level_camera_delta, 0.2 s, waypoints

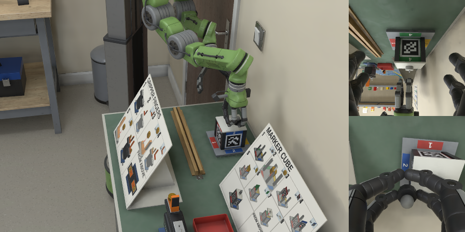R 237 1071 1389, 0 100 -1, -31 1 95, 0, tips 18 -10 143, 18 4 141, -18 20 146, -18 -20 146. L 193 1081 1627, 15 65 -74, 98 -1 20, 118, tips 18 67 147, 18 -67 147, -18 -67 147, -18 67 147. Base. Camera 2025, 1 60 80, 100 -2 0

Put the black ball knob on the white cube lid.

R498501513500483501500t500499500i500501500m500485494r500516494 L509513473490500498499t500499500i500500500m500500500r500500500
